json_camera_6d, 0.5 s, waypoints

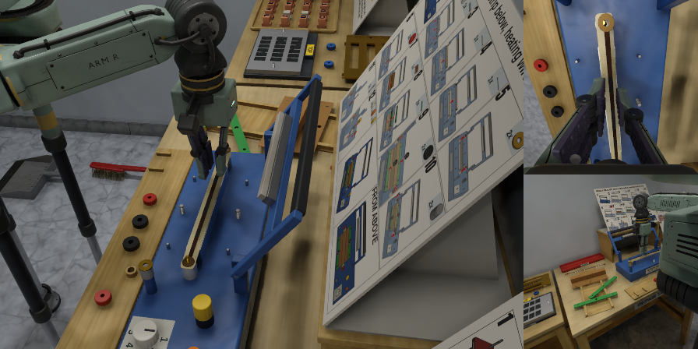R -79 -17 847, 4 76 65, 97 13 -21, 13. Base. Camera 660, -4 -77 -64
{"arm": {"position": [-0.079, -0.017, 0.847], "rotation": [0.239, -0.634, 0.736, 0.970, 0.128, -0.205], "gripper": 0.013}, "base": [0.000, 0.000, 0.000]}

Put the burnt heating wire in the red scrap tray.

{"arm": {"position": [-0.084, 0.011, 0.822], "rotation": [0.163, -0.640, 0.751, 0.986, 0.077, -0.149], "gripper": 0.013}, "base": [0.000, 0.001, 0.000]}
